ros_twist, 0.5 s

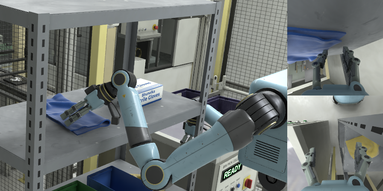R 515 -241 1100, 0 0 -100, 0 100 0, 104. L 568 467 1412, 61 43 -67, -40 89 22, 46. Camera -531 1491 2004, 58 -75 -31, -77 -64 10

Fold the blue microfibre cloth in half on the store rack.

right_twist: {linear: {x: 0.000, y: 0.000, z: 0.000}, angular: {x: 0.00, y: 0.00, z: 0.00}}
right_gripper: {position: 0.104}
left_twist: {linear: {x: -0.005, y: 0.002, z: -0.025}, angular: {x: 0.00, y: 0.00, z: 0.00}}
left_gripper: {position: 0.046}
